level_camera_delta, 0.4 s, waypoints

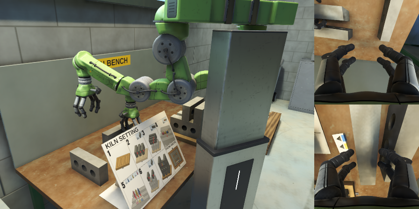R -135 581 1098, 1 100 0, -84 1 53, 57, tips 19 -37 146, 18 37 146, -18 37 147, -18 -37 146. L -333 415 966, 0 100 0, -49 0 -87, 57, tips 19 36 146, 18 -37 147, -18 -36 147, -18 36 147. Base. Camera 681, 1 35 94, 100 -3 0

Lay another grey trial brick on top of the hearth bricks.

R500504499500500500500t500500500i500500500m500500500r500499500 L500500500500500500499i500500500m500500500r500499499 B500500500
